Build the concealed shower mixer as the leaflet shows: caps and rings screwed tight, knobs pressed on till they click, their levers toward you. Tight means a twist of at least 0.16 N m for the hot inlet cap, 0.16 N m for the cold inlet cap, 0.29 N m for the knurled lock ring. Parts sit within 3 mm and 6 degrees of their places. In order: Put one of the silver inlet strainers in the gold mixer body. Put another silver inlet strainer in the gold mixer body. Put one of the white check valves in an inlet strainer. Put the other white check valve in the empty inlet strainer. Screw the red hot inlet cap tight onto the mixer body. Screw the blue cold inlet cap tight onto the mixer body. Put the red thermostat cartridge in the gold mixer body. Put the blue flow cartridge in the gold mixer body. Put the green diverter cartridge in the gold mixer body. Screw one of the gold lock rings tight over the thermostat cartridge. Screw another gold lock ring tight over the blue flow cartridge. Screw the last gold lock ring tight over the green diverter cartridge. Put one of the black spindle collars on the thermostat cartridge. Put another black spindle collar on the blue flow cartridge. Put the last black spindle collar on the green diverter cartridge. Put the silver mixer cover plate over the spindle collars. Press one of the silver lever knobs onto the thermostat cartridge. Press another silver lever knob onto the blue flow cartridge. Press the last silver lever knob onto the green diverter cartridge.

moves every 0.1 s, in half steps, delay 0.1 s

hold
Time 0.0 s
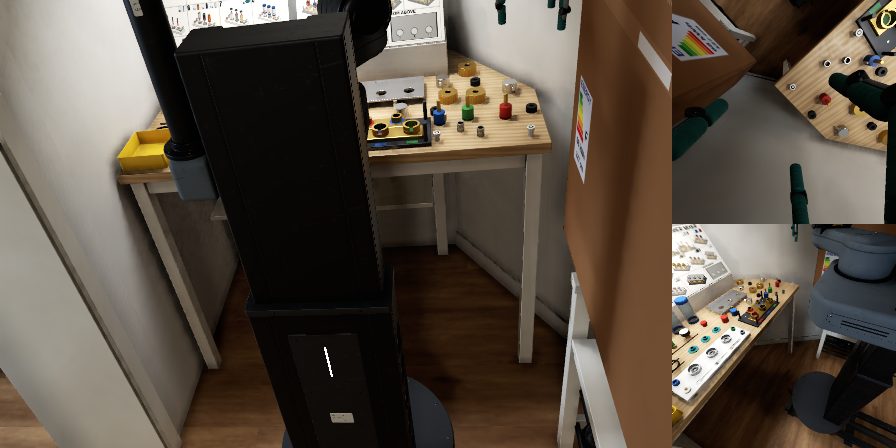C537 R586633569500600500401500512128e535542544

B504500500
B512500500
B518500500
B514500500
hold
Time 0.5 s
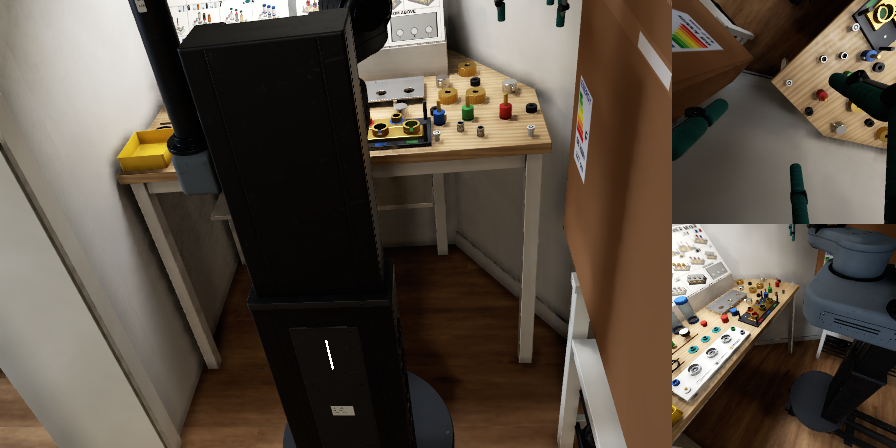C537 R587633575500600500401500512128e536542550

hold
hold
hold
hold
hold
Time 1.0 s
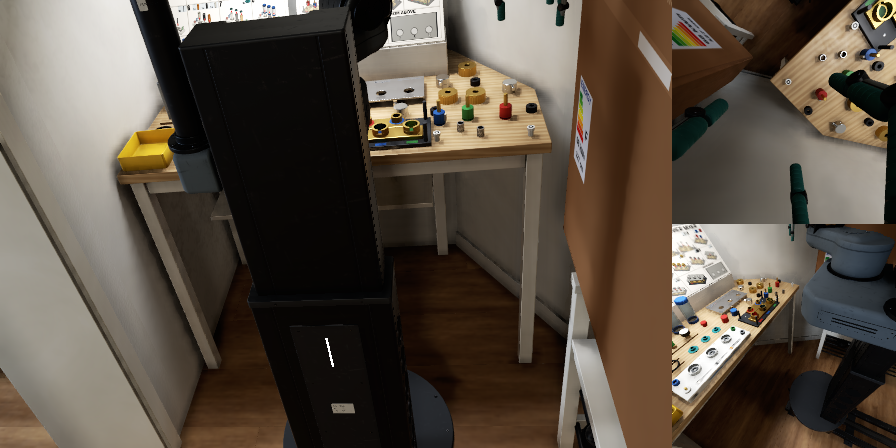C537 R587633575500600500401500512128e536542550

hold
hold
R500504500
R499514503e500512500
R500524500e500526500
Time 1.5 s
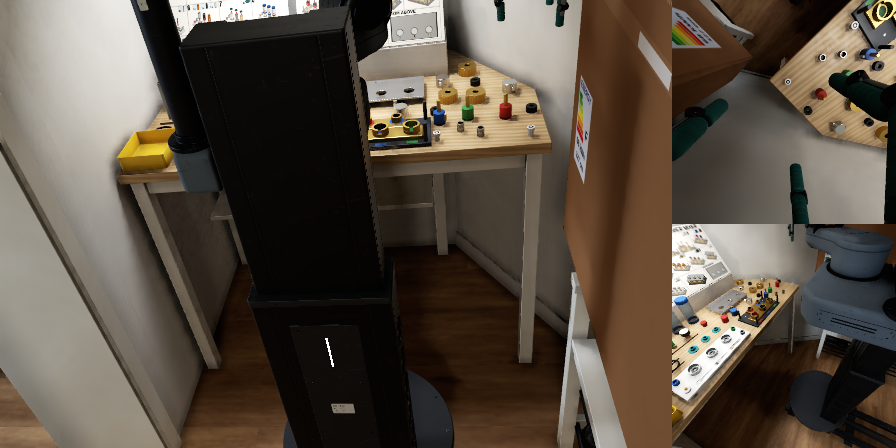C537 R587634575500600500401500512128e536543550

R500534500e500538500
R500544500e500542500
R500556500e501546502
R500550500e501544502
R500542500e500542500
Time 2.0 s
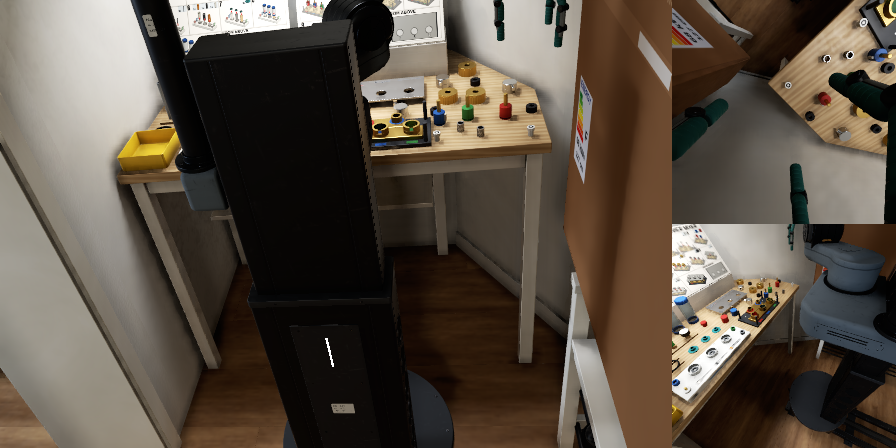C537 R587647575500600500401500512128e536555550

R500542500e500542500
R500544500e500542500
R500540500e500540500
R500538500e500540500
R500540500e500540500
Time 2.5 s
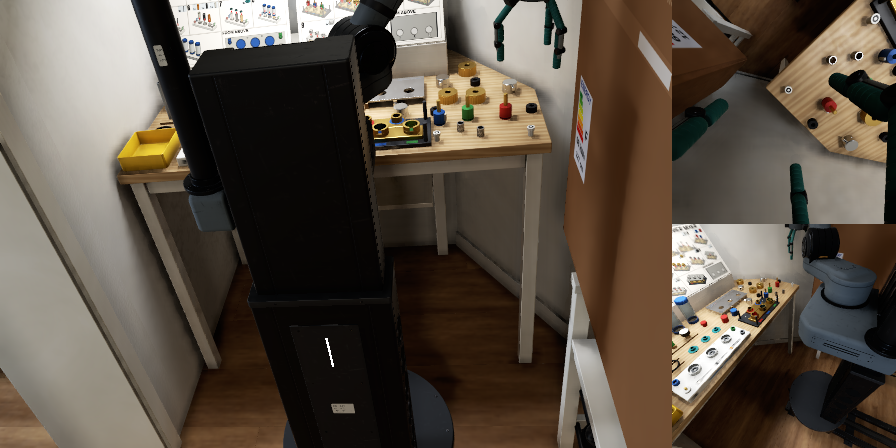C537 R587658575500600500401500512128e536566550

R500540500e500540500
R500538500e500540500
R500538500e500540500
R500538500e500540500
R500540500e500540500
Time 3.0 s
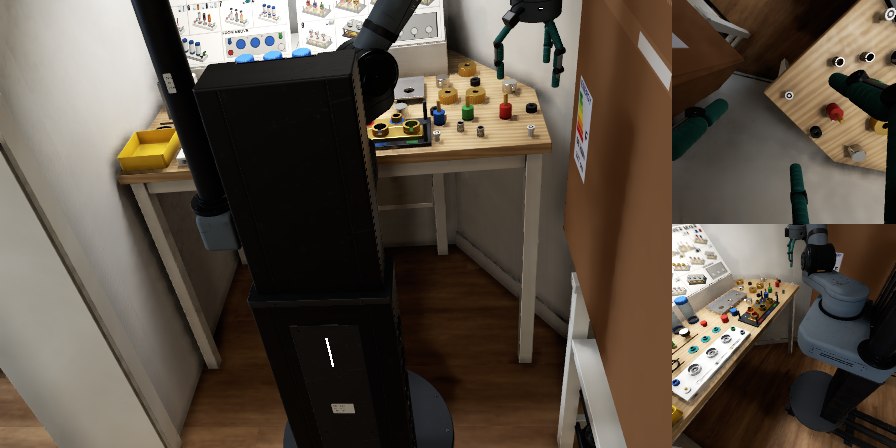C537 R587669575500600500401500512128e536577550

R500538500e500540500
R500530500e499538498
R500518500e498528497
R500508500e499514498
hold
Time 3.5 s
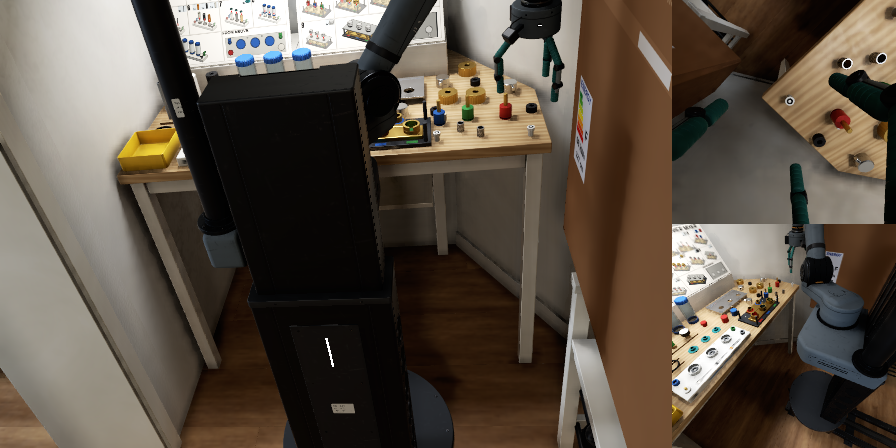C537 R587675575500600500401500512128e536585550

hold
hold
hold
R486502507
R467506519
R441510534
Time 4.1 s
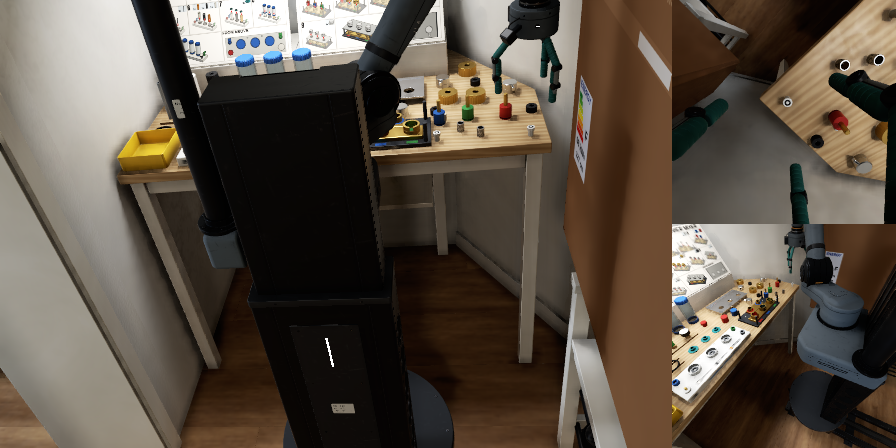C537 R583676576500600500401500513128e533584551

R419512544
R405514552500498500500
R400516555
R404516554
R414514551
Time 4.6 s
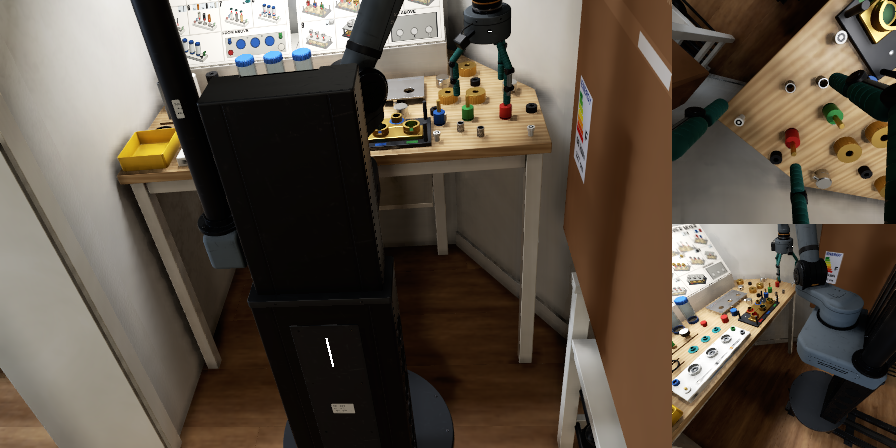C537 R559680590501600500401500512128e517579558

R435510536
R457506522
R479502509
hold
hold
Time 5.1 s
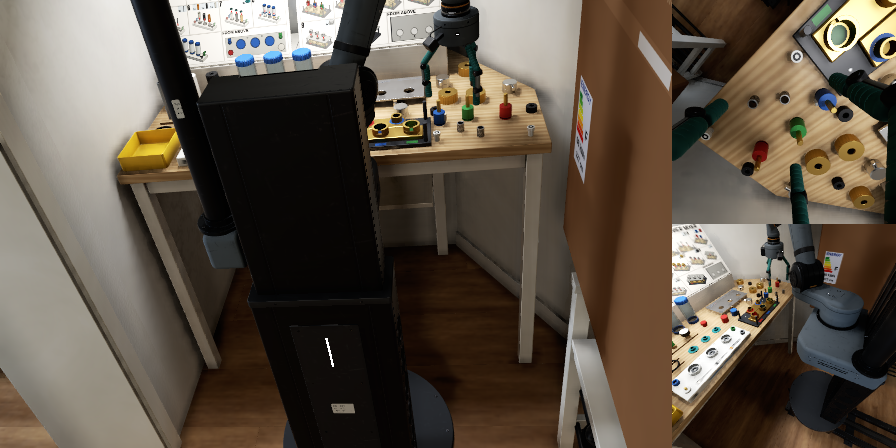C537 R548681595500600500401500512128e510578561

hold
R501504502500498500460
R501510502500498500460
R500516500500500500460
R500520500500500500460
